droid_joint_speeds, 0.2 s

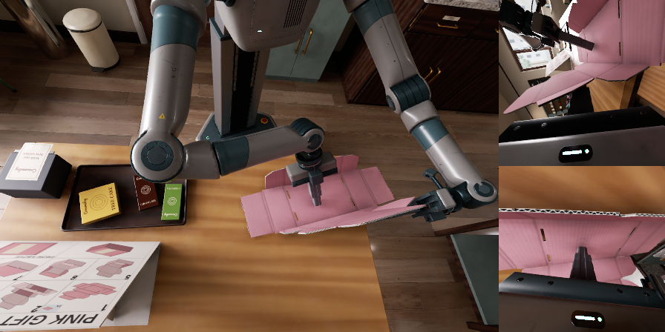R joints 67 31 -88 118 -142 77 -78, 607 -46 819, 50 20 -84, 13 95 30, 0. L joints 57 15 -34 44 109 -92 2, 721 46 899, -20 -93 -30, 6 30 -95, 0. Torso joints 681. Base. Camera 684 -393 1482, -36 26 -90, 40 91 11

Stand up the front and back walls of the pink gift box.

[0.00, 0.00, 0.00, 0.00, 0.00, 0.00, 0.00, 1.00, 0.01, -0.01, 0.00, -0.03, 0.00, -0.05, 0.00, 0.99, 0.000, 0.000, 0.000, 0.00]
